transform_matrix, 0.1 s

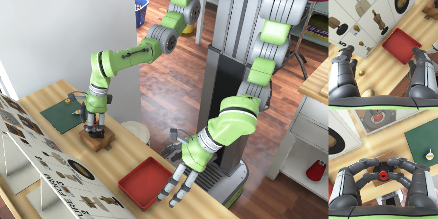R 576 -154 80, 33 -13 -94, -36 -93 0, 15, tips 19 -15 131, 18 16 131, -18 16 131, -18 -16 131. L 565 223 166, 47 -36 -81, -74 -66 -13, 126, tips 18 74 147, 18 -74 147, -18 -74 147, -18 74 147. Base. Camera 864 494 781, -52 -51 -68, -71 71 1
right matrix: 0.875 -0.357 0.326 0.576 -0.334 -0.934 -0.127 -0.154 0.350 0.003 -0.937 0.080; gripper: 0.015; thumb: 0.019 -0.015 0.131; index: 0.018 0.016 0.131; middle: -0.018 0.016 0.131; ring: -0.018 -0.016 0.131
left matrix: 0.486 -0.740 0.466 0.565 -0.660 -0.660 -0.360 0.223 0.574 -0.132 -0.808 0.166; gripper: 0.126; thumb: 0.018 0.074 0.147; index: 0.018 -0.074 0.147; middle: -0.018 -0.074 0.147; ring: -0.018 0.074 0.147
base: 0.000 0.000 0.000

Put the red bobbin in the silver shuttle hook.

right matrix: 0.875 -0.358 0.326 0.576 -0.335 -0.934 -0.126 -0.154 0.350 0.001 -0.937 0.080; index: 0.018 0.016 0.130; middle: -0.018 0.012 0.129; ring: -0.018 -0.012 0.129
left matrix: 0.485 -0.740 0.466 0.565 -0.659 -0.660 -0.360 0.223 0.574 -0.133 -0.808 0.166
